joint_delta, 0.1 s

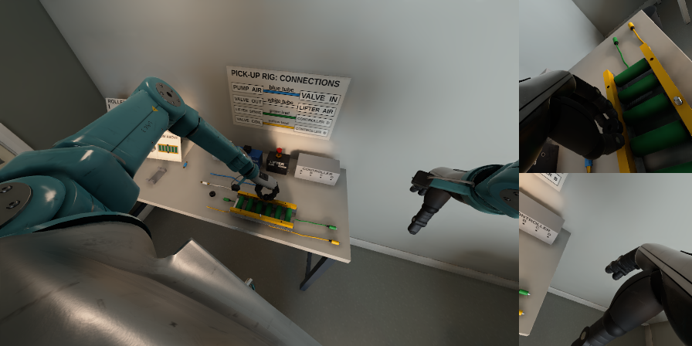R joints 70 31 -57 122 44 -108 68, 458 -114 346, 0 0 -100, 100 0 0, 96, tips 15 -12 123, 21 106 124, 4 106 125. L joints 94 44 -145 85 11 11 70, 465 265 70, 1 -1 -100, -55 84 -1, 19, tips 16 -28 124, 24 -61 125, 6 -63 125. Torso joints 411. Base. Head 35 47. Camera 102 46 667, 56 39 -73, 57 -82 0

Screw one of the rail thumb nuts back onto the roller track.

R500500501501501500500500 L453458562350292749503485t500483495i499507498m500507497 B500500500
